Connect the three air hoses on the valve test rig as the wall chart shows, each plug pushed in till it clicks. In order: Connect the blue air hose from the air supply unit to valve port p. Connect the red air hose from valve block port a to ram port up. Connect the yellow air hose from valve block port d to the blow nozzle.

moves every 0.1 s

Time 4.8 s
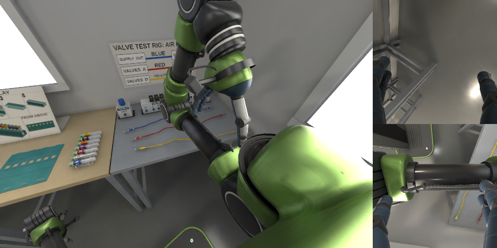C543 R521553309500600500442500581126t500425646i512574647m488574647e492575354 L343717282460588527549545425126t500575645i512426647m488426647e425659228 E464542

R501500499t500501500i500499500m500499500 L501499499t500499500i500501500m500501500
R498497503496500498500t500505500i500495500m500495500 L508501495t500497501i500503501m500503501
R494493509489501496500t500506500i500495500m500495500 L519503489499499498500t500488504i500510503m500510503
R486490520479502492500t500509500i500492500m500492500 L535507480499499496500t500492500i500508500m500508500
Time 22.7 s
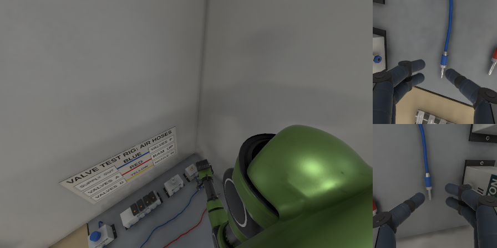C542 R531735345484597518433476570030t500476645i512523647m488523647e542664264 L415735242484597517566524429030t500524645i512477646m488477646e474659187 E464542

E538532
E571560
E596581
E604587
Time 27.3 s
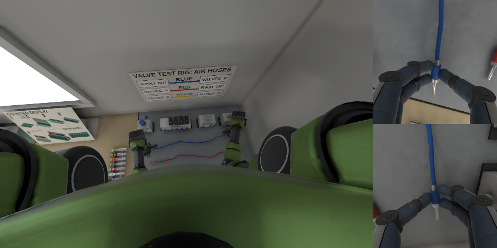C569 R585736318498599510481489598007t500488644i512512646m488512646e556658250 L434735289498599514519514403007t500513643i512489646m488489646e453654218 E495569

hold
R495495496502498500500 L499498499501502500500
R489489492504496501500 L498496500501505501500
R479480486507493502500 L497491502503511501500
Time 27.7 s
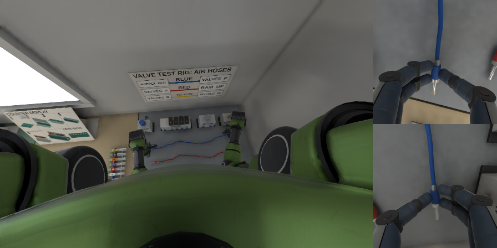C569 R583734317497599512479488597007t500488644i512512646m488512646e555657248 L434735289498599515516515402007t500513643i512489646m488489646e453654218 E495569

R470472482510490502500 L497486503504515501500
R463465478511487503500 L497483503504519500500
R459463478510485504500 L496484503503520500500
R456465481509483504500 L496486504501521500500
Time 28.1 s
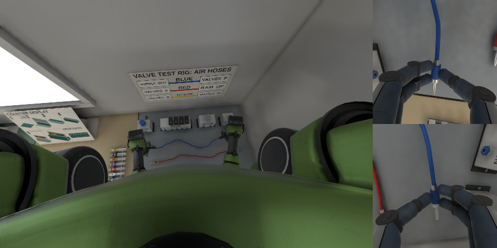C569 R572723311492597523466476591007t500488644i512512646m488512646e552655231 L433730291501598519496519402007t500513643i512489646m488489646e454653216 E495569

R453469487508482504500 L496488506500521500500
R450473492508481505500 L496489507499521500500
R449476496507481505500 L496491507499521500500
R446480498506480505500 L496493506499521501500
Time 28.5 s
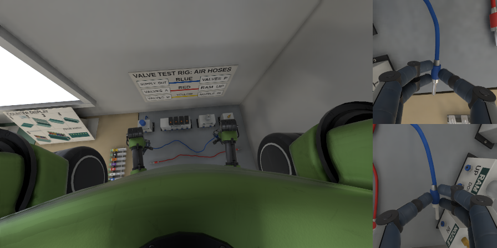C569 R554713308482594529449466579007t500488644i512512646m488512646e558651220 L431726293506598518471519406007t500513643i512489646m488489646e453653217 E495569

R444483498505480505500 L496495505499522501500
R440488497504479505500 L495496505500522500500
R439491497503479505500 L495498506501521500500
R438494498503478505500 L495499507501521500500
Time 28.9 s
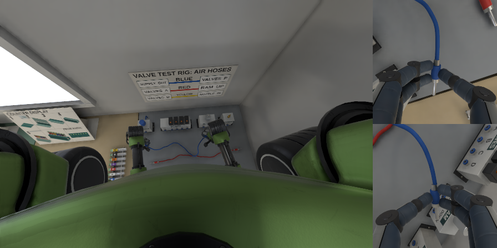C569 R534708307470591528433459562007t500488644i512512646m488512646e568651222 L430724295510598515448518417007t500513643i512489646m488489646e453654218 E495569

R438496499502478504500 L495499507501521500500
R438501500501478503500 L495501506501522499500
R438507500500478501500 L496503506501521499500
R438514500499479499500t500520490m500482492 L496504506501521499500
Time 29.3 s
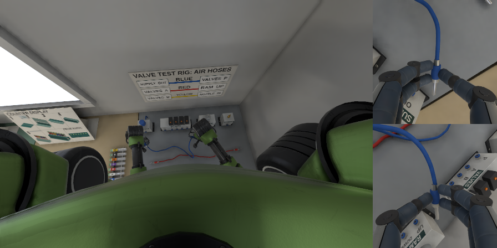C569 R512708307461590520420456541007t500488644i512512646m488512646e571654234 L428725298515598513428520434007t500513643i512489646m488489646e453654219 E495569

R438520500498479497500 L496505506501521499500
R438523500498479495500 L495506505501522499500
R440524500498480493500 L495507505501522499500
R442524500498481491500 L495508506501522499500
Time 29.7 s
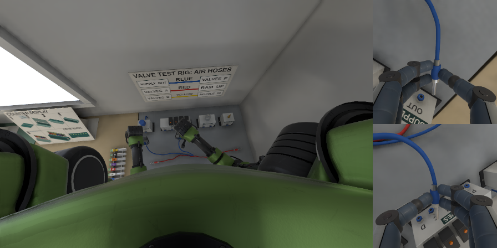C569 R490716307463592509410462520007t500488644i512512646m488512646e561657249 L427727300519598510413521455007t500513643i512489646m488489646e453654220 E495569

R445525499498482489500 L495508506501521499500
R449526500499483490500 L496507505501521499500t500480491i500518492
R454527500499485491500 L496506505501520499500
R462526502500487495500 L498506507501518499500
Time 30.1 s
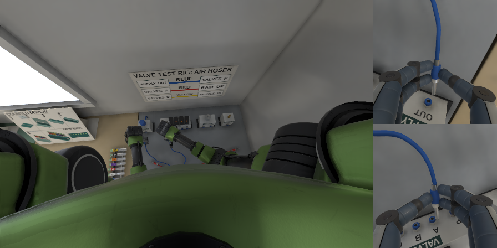C569 R472725307474597500403474501007t500488644i512512646m488512646e543656262 L426730302523597505405523479007t500513644i512489646m488489646e454654221 E495569

R470523505500490497500 L499507510500514500500
R481519509500493500500 L500507512500508500500
R490514512 L500508513500504500500
R497509511 L500506511
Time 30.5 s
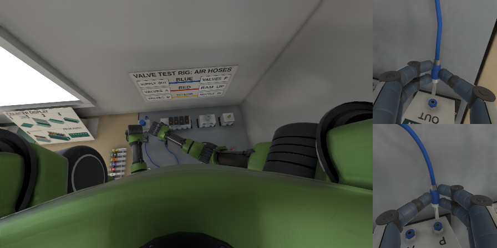C569 R464733309476597497403476492007t500488644i512512646m488512646e532653267 L425733306524597502403524491007t500513644i512489646m488489646e453655225 E495569

R499505508 L501504508
R501502504
L501500501
hold
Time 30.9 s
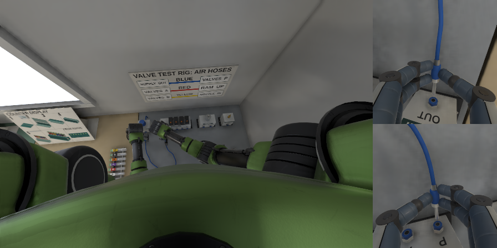C569 R463734312476597497403476492006t500488644i512512646m488512645e531652268 L425734308524597502403524491007t500513644i512489646m488489646e452656227 E495569

hold
hold
hold
L501499499
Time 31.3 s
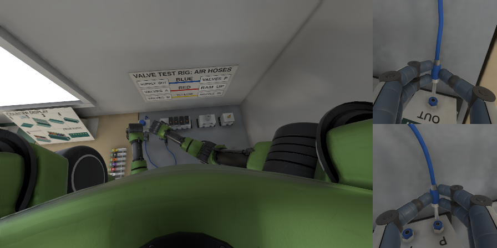C569 R463734312476597498403476492006t500488644i512512646m488511645e531652269 L425734308524597502403524491007t500513644i512489646m488489646e452656227 E495569

Rt500516493i500485493m500485493
Rt500512495i500488495m500488495
R502499499t500508497i500491496m500492496
Rt500505499i500494498m500495498
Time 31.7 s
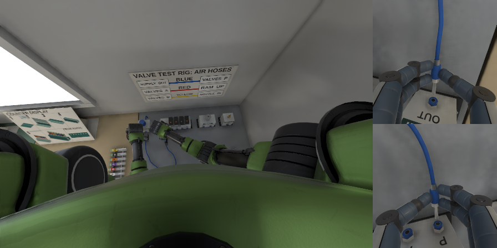C569 R463734312476597498403476492007t500488644i512511645m488511645e531653268 L425734308524597502403524491007t500513644i512489646m488489646e452656227 E495569

Rt500501500i500498499m500498499 L501499499
Rt500501500m500500501
Rt500501500i500501501m500500501
Rt500503499i500499500
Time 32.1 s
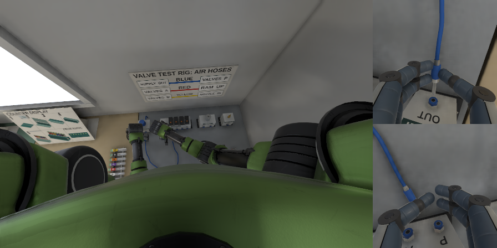C569 R464734312476597498403476492000t500491643i512509645m488509645e531653268 L425734308524597502403524491007t500513644i512489646m488489646e452656227 E495569

Rt500501502i500500502m500499502
Ri500499502m500499502
Rt500501502i500499502m500498501
Rt500503501i500496501m500496500
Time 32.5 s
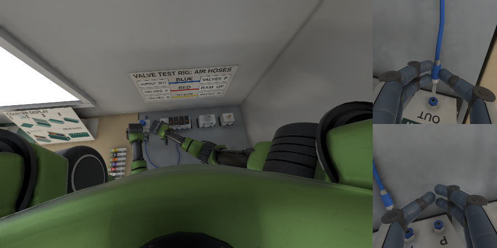C569 R464734312476597498403476492000t500493645i512508647m488507647e531653268 L425734308524597502403524491007t500513644i512489646m488489646e452656227 E495569

Rt500505498i500496498m500495498
Rt500509495i500492496m500492496
R506499500500499498500t500505497i500496498m500496498
R512498502501498496500t500498500i500502500m500502500
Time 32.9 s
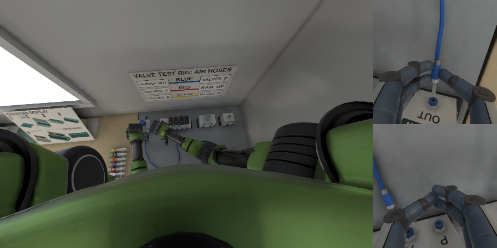C569 R464734312477597497403477491000t500496644i512505645m488504645e531653268 L425734308524597502403524491007t500513644i512489646m488489646e452656227 E495569

R522497504501496493500t500488502i500510501m500511501
R530497505501494491500t500493501i500506501m500506501
R536498507502493489500t500487501i500512501m500512501 Li500519491
R537499508502493489500t500495500i500504500m500504500
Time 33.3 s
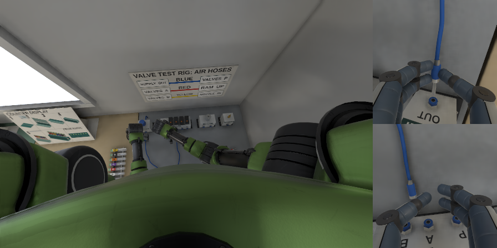C569 R475734314488599498402488484013t500484645i512514647m488514646e534653267 L425734308524597502403524491007t500513644i512489646m488489646e452656227 E495569

R531499507502495491500t500489500i500510500m500511500
R523499504501496493500t500493500m500508500
R512499502501498496500 L501499499
Ri500503500
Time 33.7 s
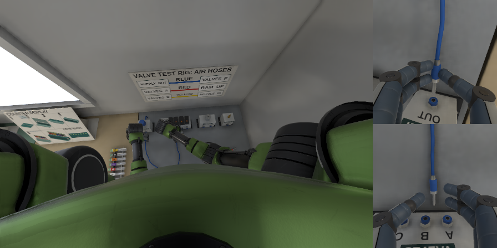C569 R482733316496600499402496480029t500476645i512522646m488523646e536654267 L425734308524597502403524491007t500513644i512489646m488489646e452656227 E495569

hold
hold
R502508497500502500500t500504500i500497500m500496500
R503517495500504500500t500506498i500496499m500496499
R502523495501505499500t500503500i500497500m500497500
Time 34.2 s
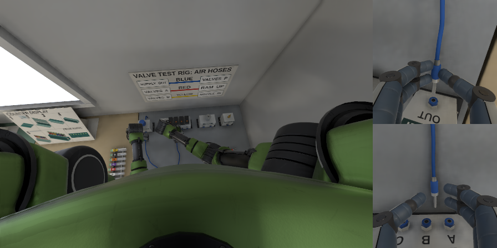C569 R483736315496600499402496482024t500479645i512521646m488521646e536654267 L425734308524597502403524491007t500513644i512489646m488489646e452656227 E495569

R500523496501505498500t500506498i500495499m500495499
R499517498501503497500t500512496i500490497m500490497
R499511499500501497500t500501500i500499500m500499500
R499505500t500494502i500503501m500503501
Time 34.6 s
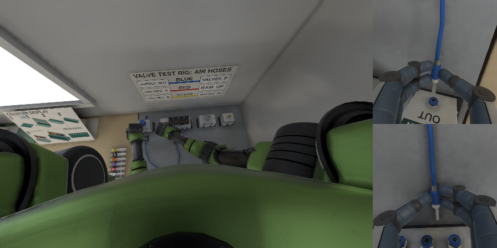C569 R482743315499600500401499486010t500487643i512514645m488514645e532653269 L425734308524597502403524491007t500513644i512489646m488489646e452656227 E495569

Rt500492503i500506502m500505502
Rt500492503m500506502
Rt500500502i500499502m500499502
Rt500501502
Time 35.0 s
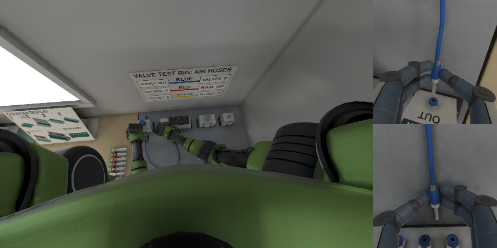C569 R482742315500600500401500485015t500484644i512516646m488516646e531652270 L425734308524597502403524491007t500513644i512489646m488489646e452656228 E495569

Rt500502501i500497501m500497501
Rt500504500i500496500m500496500
R502505499t500505500i500495500m500495500
Rt500502500i500495500m500495500
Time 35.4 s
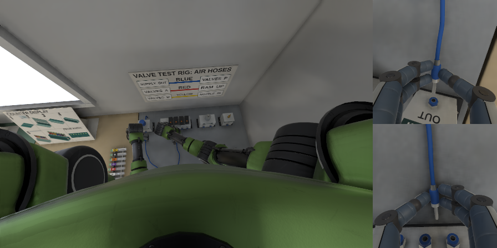C569 R482742315500600500401500485011t500485646i512513647m488513647e531652270 L425734308524597502403524491007t500513644i512489646m488489646e451656228 E495569

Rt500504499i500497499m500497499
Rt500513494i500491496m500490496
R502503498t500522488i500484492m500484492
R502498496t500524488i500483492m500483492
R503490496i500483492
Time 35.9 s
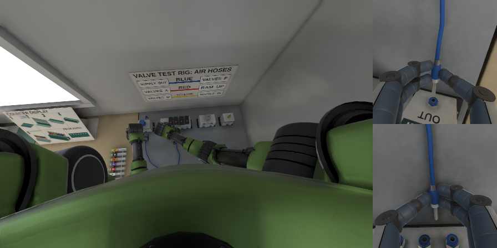C569 R482742315500600500401500485007t500487644i512511646m488511646e531653269 L425734308524597502403524491007t500513644i512489646m488489646e452656227 E495569

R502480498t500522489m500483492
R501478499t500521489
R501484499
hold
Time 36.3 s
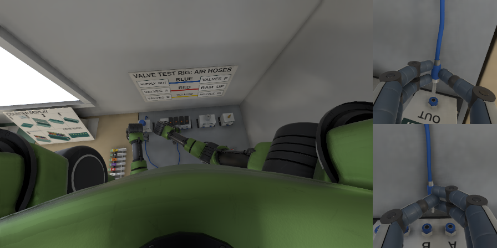C569 R482736314500600500401500485000t500499639i512503642m488503642e534654268 L425734308524597502403524491007t500513644i512489646m488489646e452656227 E495569

Rt500510495i500490496m500490496
Rt500490507i500505504m500505504
Rt500492507i500503504m500503504
Rt500495505i500501503m500501503
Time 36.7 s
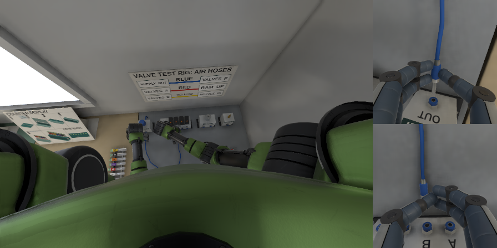C569 R482736314500600499401500485000t500493644i512506645m488506645e534654267 L425734308524597502403524491007t500513644i512489646m488489646e452656227 E495569

R503500499500501501500t500487502i500513501m500513501
R507500499500503503500
R512503500500505504500
R515507500500507504500
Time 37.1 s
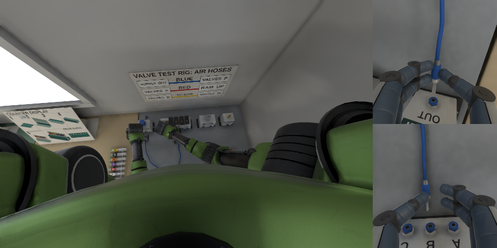C569 R484736314497600499401497488019t500481646i512517646m488517646e537654267 L425734308524597502403524491007t500513644i512489646m488489646e452656227 E495569

R513512499500506502500
R509516499500504499500
R503516499500502497500
R500513499501501496500
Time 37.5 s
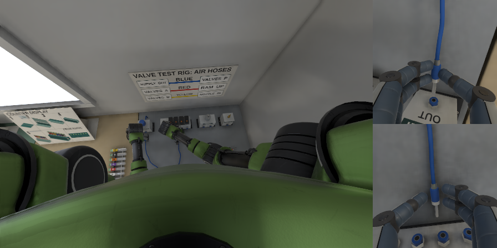C569 R487741314497600499400497494022t500480646i512519646m488519646e537654267 L425734308524597502403524491007t500513644i512489646m488489646e451656227 E495569

R500508498
hold
Rt500505500i500496500m500495500
R501505499
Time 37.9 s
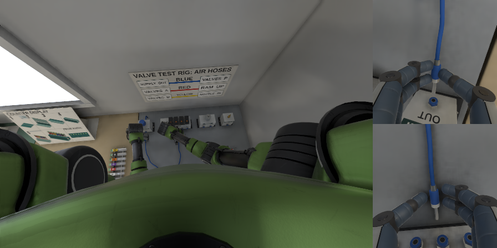C569 R487742315500600500400500495021t500480645i512518646m488518646e535654268 L425734308524597502403524491007t500513644i512489646m488489646e452656228 E495569

Ri500496500
Rt500505500i500496500m500495500
R500504499i500496500
Rt500505500i500496500m500495500
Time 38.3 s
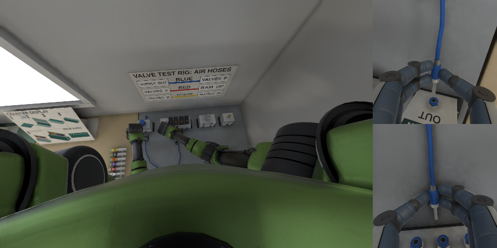C569 R487742315500600500400500495012t500484645i512513646m488512646e535654268 L425734308524597502403524491007t500513644i512489646m488489646e451656228 E495569

Rt500499500i500496500m500500501
Ri500498500m500501500
R500502498t500510496i500494497m500494497
R501498498t500520492i500489495m500487495
